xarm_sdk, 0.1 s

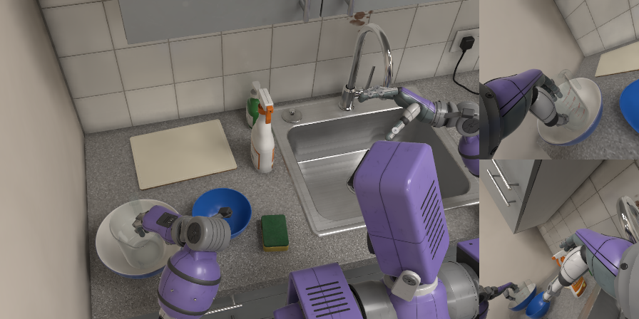R 492 -75 296, -17 96 -24, 89 25 38, 96, tips 15 -12 123, 21 106 124, 4 106 125, -13 107 122. L 384 483 144, 22 22 -95, -69 -66 -31, 39, tips 15 -20 124, 21 -74 126, 4 -74 125, -12 -75 122. Camera -269 437 1131, 64 -14 -76, -23 -97 0
right.set_servo_cartesian([492.0, -74.5, 295.6, 121.7, -63.1, 161.1])
right.set_gripper_position(850)
right.move_thumb(14.9, -11.9, 123.1)
right.move_index(21.1, 105.6, 124.2)
right.move_middle(3.9, 106.2, 125.3)
right.move_ring(-12.6, 106.7, 121.6)
left.set_servo_cartesian([383.7, 482.6, 143.8, -161.9, 0.1, -46.2])
left.set_gripper_position(348)
left.move_thumb(14.7, -19.5, 124.4)
left.move_index(21.0, -73.8, 125.6)
left.move_middle(4.0, -73.9, 125.2)
left.move_ring(-12.5, -74.9, 121.7)

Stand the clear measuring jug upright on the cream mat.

right.set_servo_cartesian([492.0, -74.5, 295.5, 121.7, -63.1, 161.1])
left.set_servo_cartesian([383.8, 482.4, 143.9, -161.8, 0.1, -46.2])
left.set_gripper_position(260)
left.move_thumb(14.7, -24.7, 124.4)
left.move_index(21.0, -67.8, 125.6)
left.move_middle(4.1, -68.7, 125.2)
left.move_ring(-12.5, -69.7, 121.7)
